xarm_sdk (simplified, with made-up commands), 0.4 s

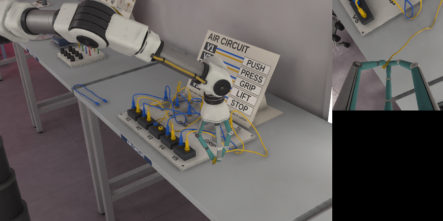R 177 -825 100, 1 -2 -100, 0 -100 2, 5, tips 0 -12 198, 6 5 197, -3 6 197. Base. Camera -893 -1239 902, 77 42 -48, 44 -89 -7
arm.set_servo_cartesian([177.4, -824.9, 100.2, 179.1, -0.6, -0.1])
arm.set_gripper_position(23)
arm.move_thumb(0.0, -12.3, 198.2)
arm.move_index(6.2, 4.8, 197.3)
arm.move_middle(-2.7, 5.5, 197.0)
base.move(0.0, 0.0, 0.0)

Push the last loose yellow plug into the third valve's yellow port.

arm.set_servo_cartesian([214.4, -772.0, 187.1, 178.2, -19.6, -6.7])
arm.set_gripper_position(161)
arm.move_thumb(0.0, 14.2, 187.2)
arm.move_index(-22.4, -12.7, 181.8)
arm.move_middle(24.5, -13.5, 180.8)
base.move(0.1, 0.1, 0.0)
